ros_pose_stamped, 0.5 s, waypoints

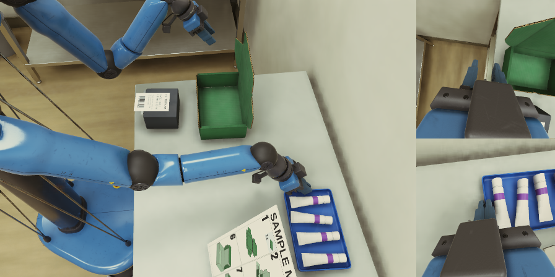R 812 -207 905, 66 -16 -73, -3 -98 19, 4. L 572 320 1044, 58 2 -82, -2 -100 -4, 34. Base. Camera 482 -560 1827, 5 51 -86, 100 -9 0
right_pose: {position: {x: 0.8117, y: -0.2071, z: 0.9052}, orientation: {x: 0.930, y: 0.017, z: 0.354, w: 0.094}}
right_gripper: {position: 0.0040}
left_pose: {position: {x: 0.5719, y: 0.3205, z: 1.0439}, orientation: {x: -0.953, y: 0.017, z: -0.303, w: 0.013}}
left_gripper: {position: 0.0341}
base: {forward: 0.0000, left: 0.0000, turn_left: 0.000}

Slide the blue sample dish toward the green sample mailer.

right_pose: {position: {x: 0.7945, y: -0.1495, z: 0.9049}, orientation: {x: 0.932, y: 0.004, z: 0.359, w: 0.054}}
right_gripper: {position: 0.0052}
left_pose: {position: {x: 0.5716, y: 0.3205, z: 1.0441}, orientation: {x: -0.953, y: 0.017, z: -0.303, w: 0.013}}
